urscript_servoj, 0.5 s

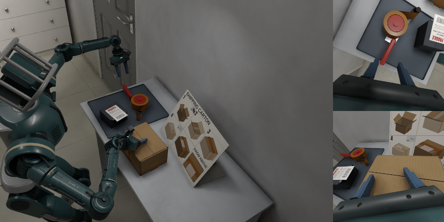R joints 67 37 -86 117 23 -44 56, 493 15 139, 63 60 -49, 69 -72 0, 80. L joints 79 74 -74 65 105 -87 -67, 478 524 157, 15 -32 -93, -85 -53 4, 51. Torso joints 356. Base. Camera 350 -1011 1327, 19 69 -70, 98 -22 5
servoj([1.1725, 0.6538, -1.5065, 2.0445, 0.3939, -0.7692, 0.9859]) # right
rq_move(69) # right
servoj([1.3762, 1.2890, -1.2985, 1.1329, 1.8338, -1.5222, -1.1732]) # left
rq_move(138) # left
set_torso([0.356])
set_base([0.000, 0.000, 0.0000])

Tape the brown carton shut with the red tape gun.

servoj([1.1741, 0.6507, -1.5109, 2.0400, 0.4032, -0.7749, 0.9843]) # right
servoj([1.3992, 1.2167, -1.2717, 1.0281, 1.8273, -1.5985, -1.4103]) # left
set_base([0.000, 0.000, -0.0001])
